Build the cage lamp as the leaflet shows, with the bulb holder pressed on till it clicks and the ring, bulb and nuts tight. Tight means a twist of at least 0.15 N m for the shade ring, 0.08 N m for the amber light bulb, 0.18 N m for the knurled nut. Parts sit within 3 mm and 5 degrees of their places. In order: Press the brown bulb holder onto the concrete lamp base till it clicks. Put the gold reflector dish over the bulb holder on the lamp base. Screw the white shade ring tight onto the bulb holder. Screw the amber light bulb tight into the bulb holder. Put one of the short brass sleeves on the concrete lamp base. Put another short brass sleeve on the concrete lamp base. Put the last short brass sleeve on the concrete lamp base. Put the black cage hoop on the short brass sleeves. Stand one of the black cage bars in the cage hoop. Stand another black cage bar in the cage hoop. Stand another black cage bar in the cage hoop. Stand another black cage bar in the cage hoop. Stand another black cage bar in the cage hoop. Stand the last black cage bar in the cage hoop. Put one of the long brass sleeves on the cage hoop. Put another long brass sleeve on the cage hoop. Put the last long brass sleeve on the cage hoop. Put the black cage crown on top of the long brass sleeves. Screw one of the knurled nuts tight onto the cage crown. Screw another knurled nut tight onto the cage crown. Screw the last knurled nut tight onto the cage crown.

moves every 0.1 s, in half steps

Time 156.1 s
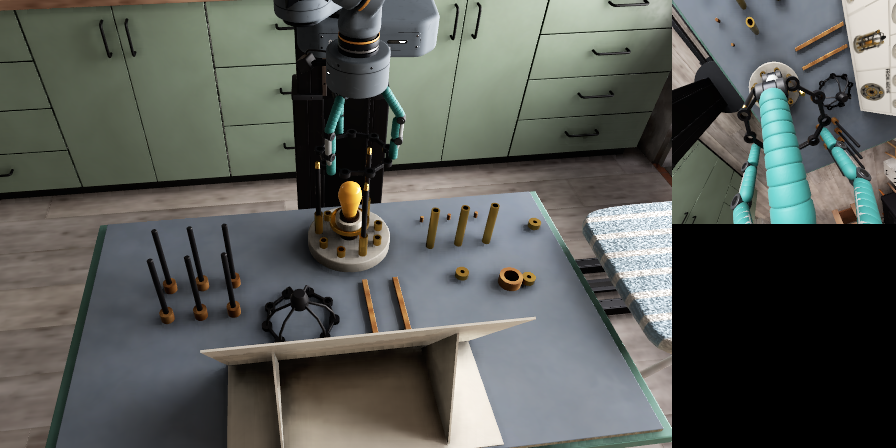C544 R506658459500600498540498408120e491540496

R495530513
R498518502
R500506502
R500500502
hold
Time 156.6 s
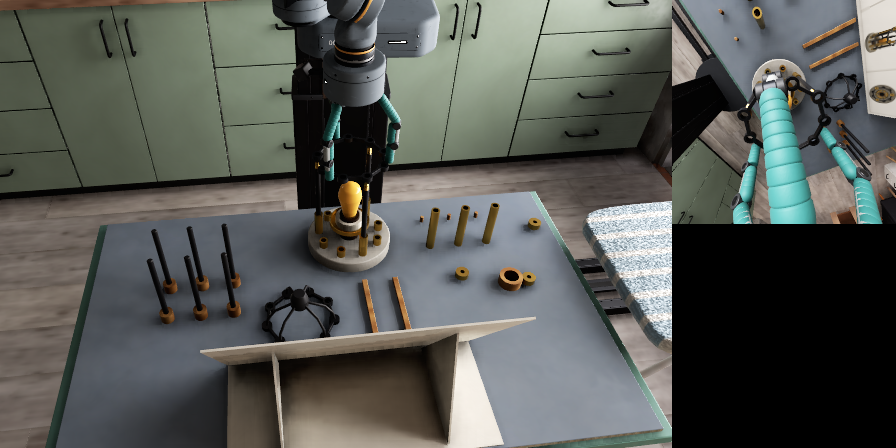C544 R505663462500600500542499409120e492541494

hold
R500508498
R500516500500502500500
R500520500
R500522500
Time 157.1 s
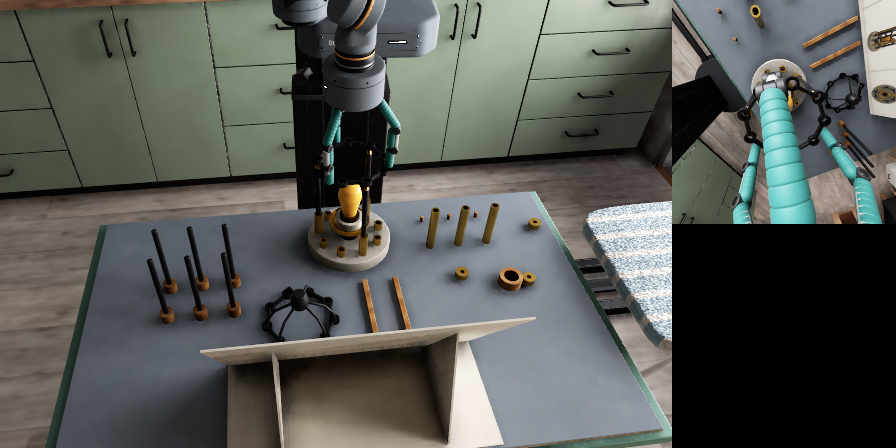C544 R505666462500600500541500409120e493542492

R500532500
R500542500
R500558500
R500572500
R500578498
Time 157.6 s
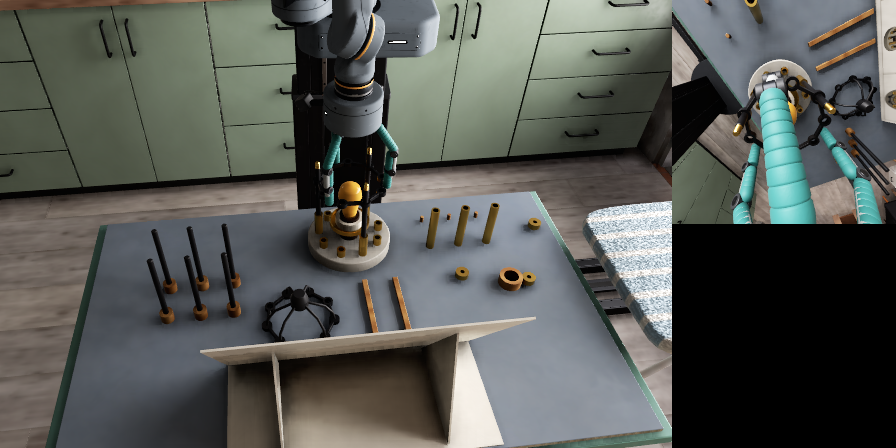C544 R505678462500600500541500409120e497551481

R500576498e514562454
R500566500
R500552500
R500536500
R500524500
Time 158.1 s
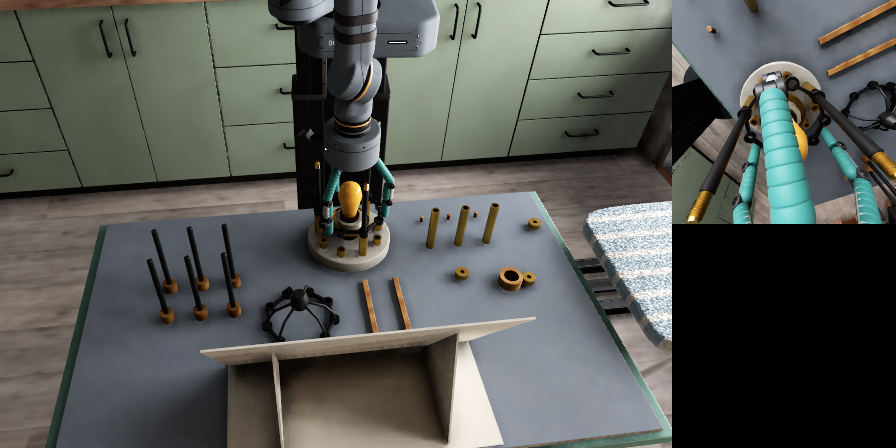C544 R505697462500600500541500409120e500565471

R500510500
R500502500
hold
hold
R500502500500500500514
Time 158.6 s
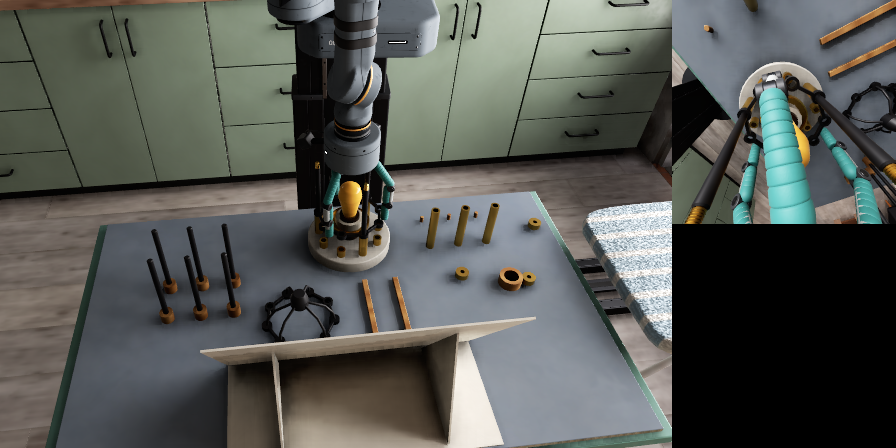C544 R505698462500600500541499409120e501566471

hold
hold
hold
hold
hold
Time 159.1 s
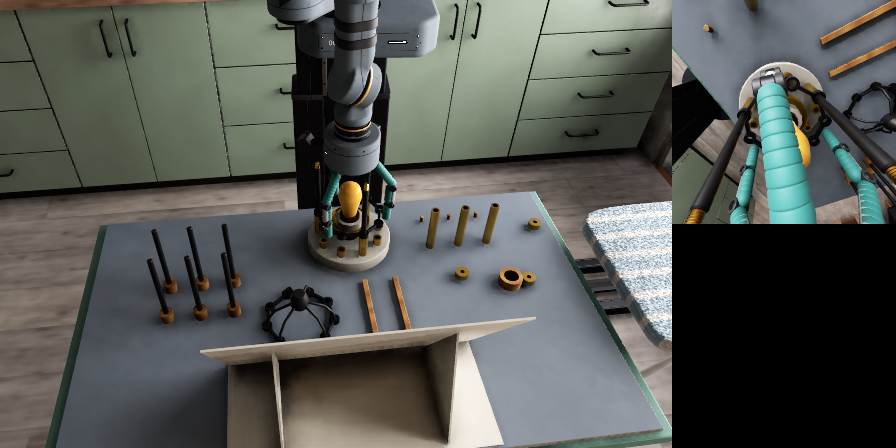C544 R505698462500600500541499409128e501566471

R500488500
R500472500
R500446500e477458551
R500424500
R498408500
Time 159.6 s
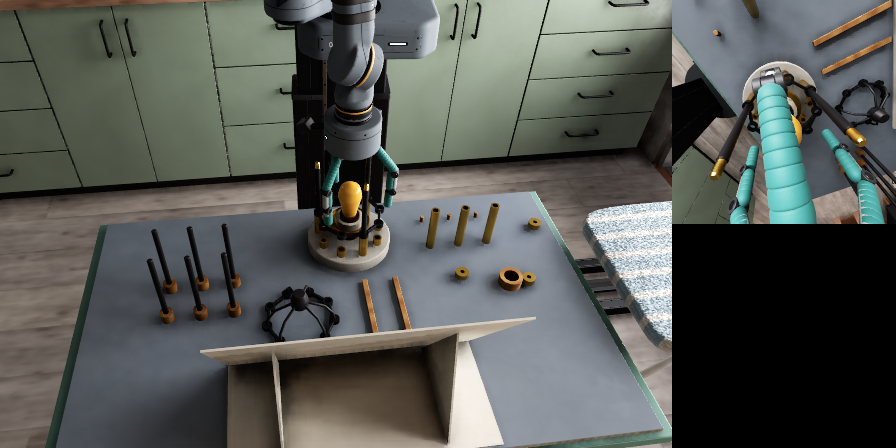C544 R505687462500600499541499409128e497557479

R500400500
R495400495502502502500
R481402490502508502487
R458418479500518500500
R435440468500526500475
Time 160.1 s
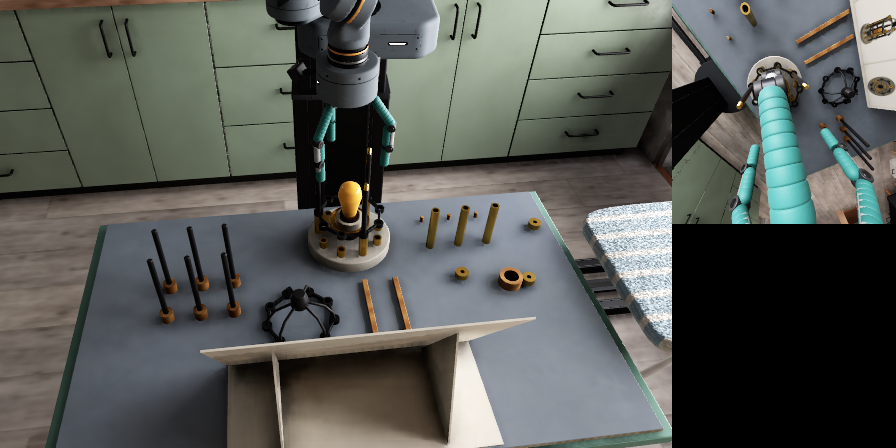C544 R502663460500600499538499407124e487542496

R419470459502532500500
R409494453502536502476
R407510452500538502500
R407514454498538502481
R405514454498538500500
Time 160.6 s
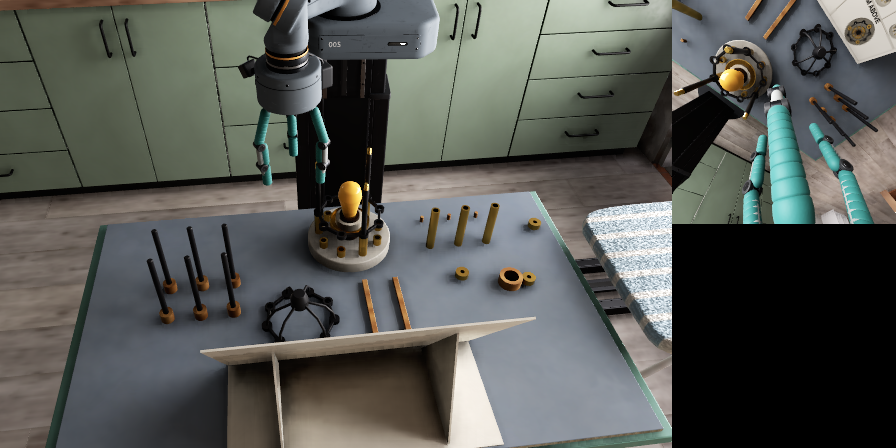C544 R477659448500600500503500400085e475545491

R405516454498538500477
R405516454498536502500
R410518455498536502480
R426532462498530502500
R444546472498522502478
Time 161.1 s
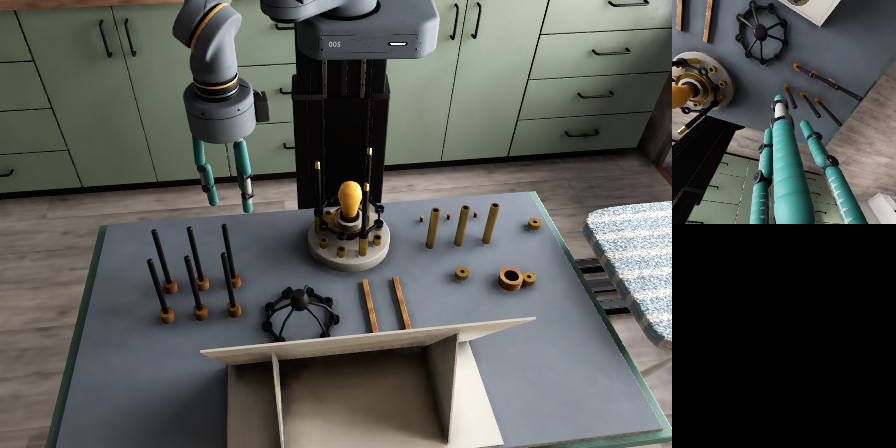C544 R453664436500600500470500405051e462554481

R469542482498512502500
R490532492
R500516498
R502504502498500500500
R500500500
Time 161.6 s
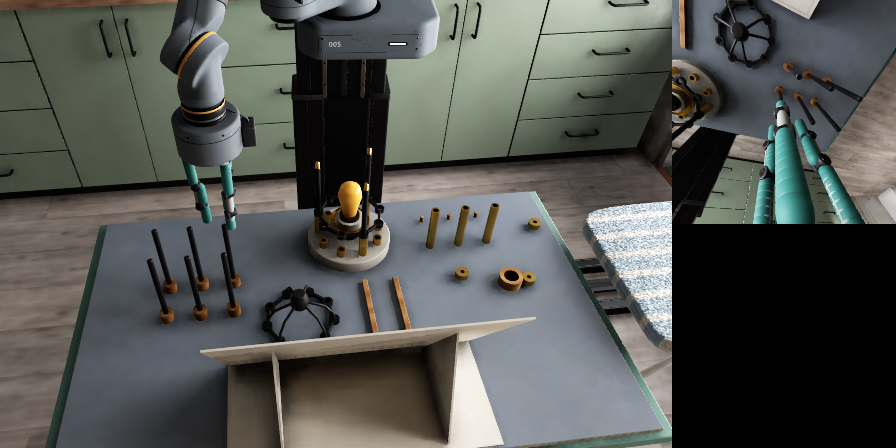C544 R449671433500600500465499406037e460559477

R500500500500500500487
hold
hold
hold
hold
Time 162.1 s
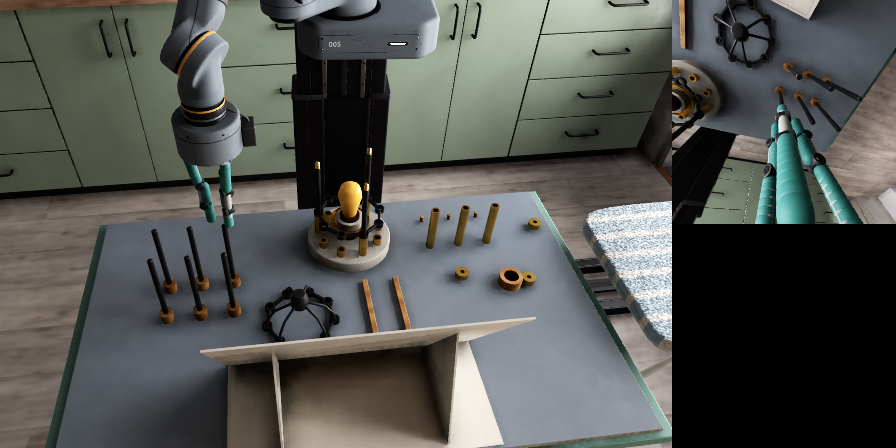C544 R449671433500600500465499406024e460559477

hold
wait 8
R500510500
R500522500
R500538500
R500546500
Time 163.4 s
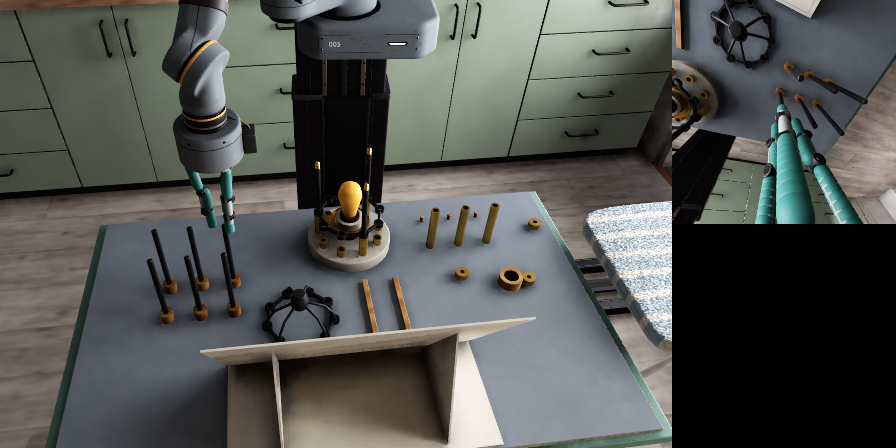C544 R449676433500600500465500406024e459561475

R498540500
R500526500
R500512500
hold
R500500500
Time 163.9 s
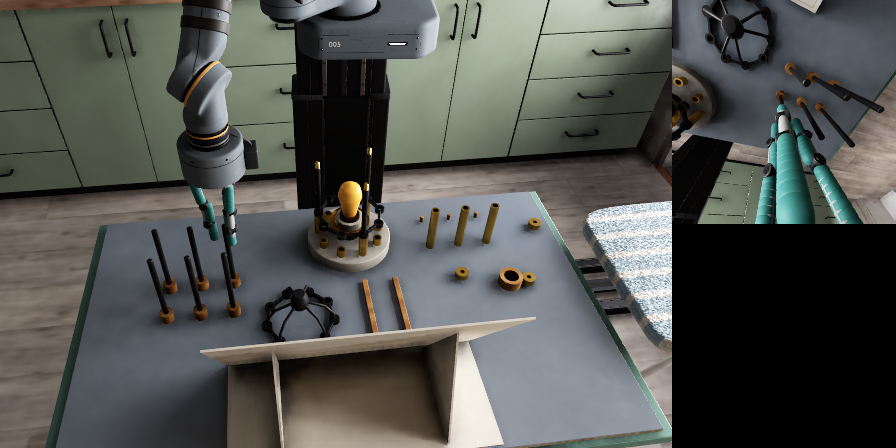C544 R449682433500600500465500406024e458565472

R500500500500500500483
hold
hold
hold
hold
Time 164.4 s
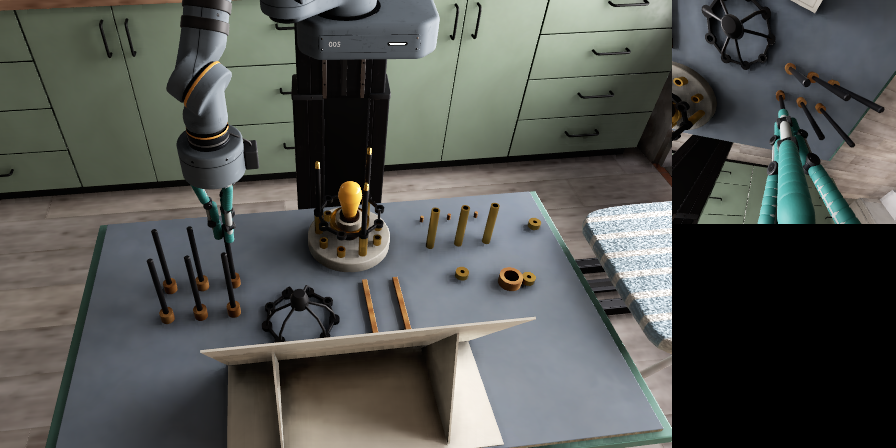C544 R449682433500600500465500406009e458565472

hold
R500500500500500500497
hold
hold
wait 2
R500486500
